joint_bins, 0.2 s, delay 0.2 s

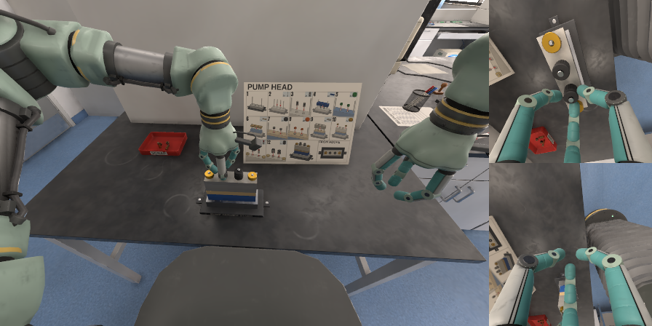R joints 111 62 -81 128 -114 133 60, 346 -290 1039, 0 0 -100, -77 64 0, 21, tips 0 -18 147, 16 10 146, -16 9 147. L joints 117 25 -106 112 -97 93 -116, 428 80 979, 0 0 -100, -98 -20 0, 24, tips 0 21 147, 11 -18 145, -19 -3 145. Torso joints 295. Base. Head 3 45. Camera 107 3 1332, 70 4 -71, 5 -100 0

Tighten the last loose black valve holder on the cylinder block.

128 128 128 128 128 128 128 37 128 128 128 128 128 128 128 128 128 127 128 129 128 128 129 219 57 128 128 128 129 129 128 128 128 128 128 128 128 128 128 128
